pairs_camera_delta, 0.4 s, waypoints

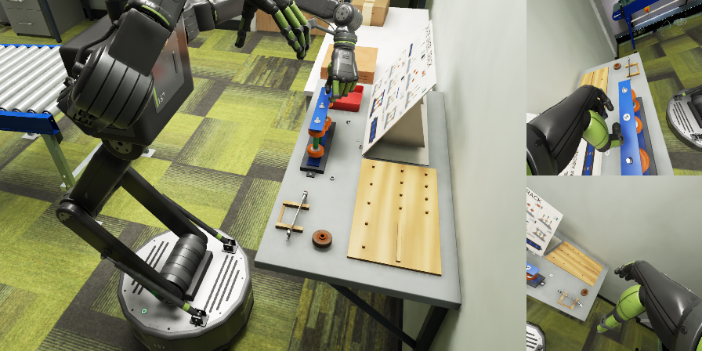R 14 -234 740, 3 74 67, 96 16 -22, 96, tips 15 -12 123, 21 106 124, 4 106 125, -13 107 122, -28 104 102. L 187 -219 1179, -19 75 63, -6 -65 76, 14, tips 17 -26 107, 17 -67 108, 7 -43 74, -10 -40 66, -22 -39 59. Base. Camera 1599, -3 -75 -67

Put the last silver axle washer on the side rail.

R: position x=+0 y=-1 z=+0 rotation rx=+0.0 ry=+0.0 rz=+0.0 | L: position x=+25 y=-9 z=+2 rotation rx=-0.4 ry=-24.9 rz=-29.4 grip=+1 thumb thumb_x=+1 thumb_y=+0 thumb_z=+0 index index_x=+0 index_y=+0 index_z=+0 middle middle_x=+0 middle_y=+0 middle_z=+0 ring ring_x=+0 ring_y=-1 ring_z=-1 little little_x=+0 little_y=+0 little_z=+0 | base forward=+0 left=+0 turn_left=+0.0
